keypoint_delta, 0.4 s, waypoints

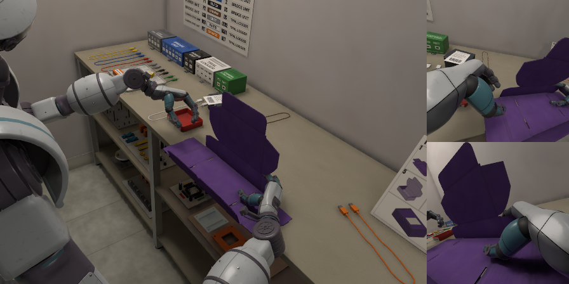R 183 825 923, -38 46 80, 69 -43 58, 63, tips 38 19 153, 30 103 155, 6 102 155. L -62 735 1195, 45 67 -59, -80 1 -60, 50, tips 21 -23 153, 30 -93 155, 6 -93 155. Base. Camera 1697, 3 57 82, 100 -6 0

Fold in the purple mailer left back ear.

R498516503498504498507496506t483492501i499498501m500501500 L545556503501494493508495499t500501500i500500500m500500500 B500500500
